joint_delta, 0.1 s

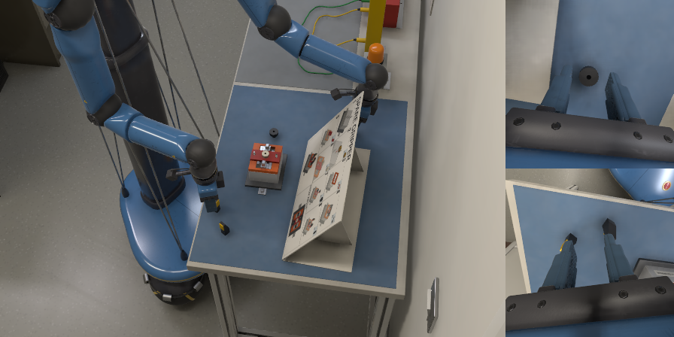R joints -8 -7 106 0 -100 -42, 386 -170 108, -1 0 -100, -77 64 1, 38. L joints 17 25 53 3 -90 13, 503 333 45, -19 -12 -97, -51 86 0, 46. Torso joints 818. Base. Camera 1196 -787 1682, -41 40 -82, 75 65 -6

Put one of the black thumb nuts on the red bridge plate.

R508530457497517342500 L500499501500500500500 B500500500
